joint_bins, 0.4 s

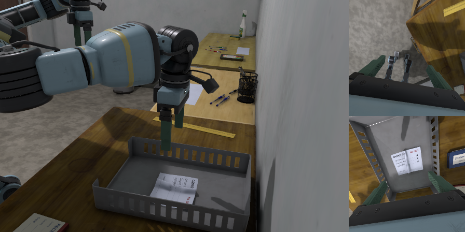R joints -5 101 46 86 98 -97 50, 458 -581 160, 1 0 -100, -72 -70 -1, 110. L joints 140 9 -74 94 108 -107 90, 424 -18 262, 0 0 -100, 0 -100 0, 110. Torso joints 308. Camera 100 -1141 491, 50 77 -40, 85 -52 5

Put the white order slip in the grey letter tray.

136 129 130 130 129 117 131 255 128 128 128 128 128 128 128 255 128
